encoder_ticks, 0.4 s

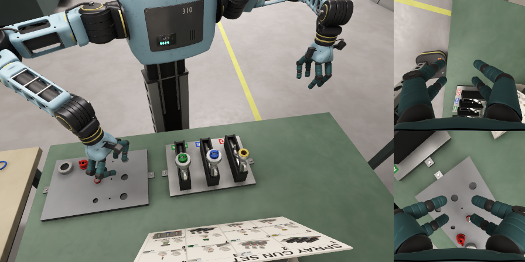R joints 94 89 -109 125 -97 64 -95, 396 -315 102, 18 17 -97, 67 -74 -1, 36, tips 19 -26 111, 19 26 111, -19 26 111, -19 -26 111. L joints 61 96 -54 121 -86 90 21, 380 400 216, 9 -1 -100, 99 -9 9, 49, tips 19 33 131, 19 -33 131, -19 -33 131, -19 33 131. Torso joints 770. Base. Camera 830 -237 715, -59 26 -77, 40 92 1
3113,3059,811,3473,943,2771,964,36,19,-26,111,19,26,111,-19,26,111,-19,-26,111,2738,3136,1435,3421,1073,3067,2286,49,19,33,131,19,-33,131,-19,-33,131,-19,33,131,770,0,0,2048

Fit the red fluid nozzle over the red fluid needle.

3033,3119,765,3393,910,2678,882,36,19,-26,111,19,26,111,-19,27,111,-19,-26,111,2738,3134,1435,3420,1072,3068,2286,49,19,33,131,19,-34,131,-19,-33,131,-19,33,131,770,0,0,2048
